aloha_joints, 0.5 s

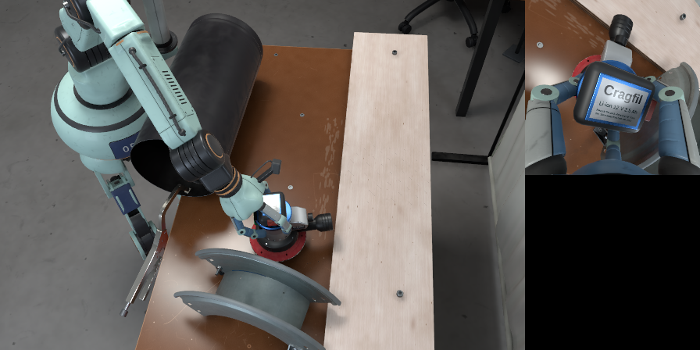R joints 0 30 89 34 39 17, 612 89 106, 31 35 -88, 75 -66 0, 59, tips 0 -46 147, 32 21 148, -24 16 147. Torso joints 284. Camera 1111 -201 1065, -51 29 -81, 58 81 -8
[0.000, 0.524, 1.562, 0.597, 0.680, 0.293, 0.42, 0.000, -0.046, 0.147, 0.032, 0.021, 0.148, -0.024, 0.016, 0.147, 0.284]

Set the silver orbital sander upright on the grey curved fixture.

[-0.003, 0.484, 1.559, 0.560, 0.702, 0.374, 0.31, 0.000, -0.021, 0.142, 0.024, 0.003, 0.143, -0.015, 0.000, 0.142, 0.284]
